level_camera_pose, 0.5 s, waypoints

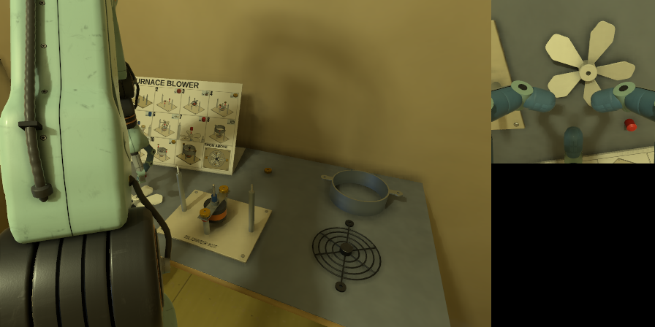R -292 427 621, 1 100 -1, -55 1 83, 36, tips 0 -26 133, 22 13 133, -22 13 132. Base. Camera 526, 0 53 85, 100 0 0
R427607405501600499445501583036t500500500i500500500m500500500 B500500500

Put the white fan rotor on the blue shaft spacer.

R422629407499600499442500581036
